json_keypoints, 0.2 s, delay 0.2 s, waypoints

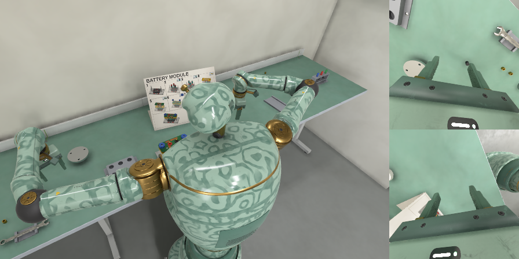R 428 -316 148, 0 0 -100, -97 25 0, 70. L 387 585 138, 0 -1 -100, -42 91 -1, 70. Base. Camera -353 273 966, 65 -29 -71, -39 -92 2
{"right": {"points": [428.0, -315.7, 268.5, 471.8, -327.5, 148.7, 385.1, -304.7, 148.3]}, "left": {"points": [387.4, 586.3, 257.7, 367.9, 625.9, 137.4, 405.9, 544.7, 137.9]}, "base": [0.0, 0.0, 0.000]}

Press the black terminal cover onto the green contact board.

{"right": {"points": [428.9, -315.1, 268.3, 472.8, -326.6, 148.5, 385.9, -304.5, 148.1]}, "left": {"points": [388.8, 639.0, 222.7, 365.2, 677.7, 102.9, 410.9, 600.6, 102.5]}}
